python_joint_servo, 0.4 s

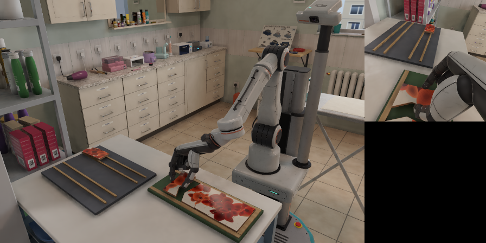R joints 1 -7 128 -70 61 122, 546 -156 41, 45 -6 -89, -14 -99 -1, 23, tips 22 35 176, 22 95 178, 9 64 89, -14 61 79, -31 59 73. Torso joints 359. Base. Camera 1244 387 686, -73 -55 -41, -59 81 -2
arm.servo_j([0.019, -0.115, 2.232, -1.227, 1.058, 2.134])
arm.gripper.move(0.023)
arm.move_thumb(0.022, 0.035, 0.176)
arm.move_index(0.022, 0.095, 0.178)
arm.move_middle(0.009, 0.064, 0.089)
arm.move_ring(-0.014, 0.061, 0.079)
arm.move_little(-0.031, 0.059, 0.073)
torso.move(0.359)
base.move(0.000, 0.000, 0.000)

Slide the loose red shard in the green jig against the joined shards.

arm.servo_j([0.017, -0.090, 2.220, -1.226, 1.055, 2.146])
arm.gripper.move(0.008)
arm.move_thumb(0.023, 0.060, 0.169)
arm.move_index(0.025, 0.072, 0.171)
arm.move_little(-0.030, 0.059, 0.073)
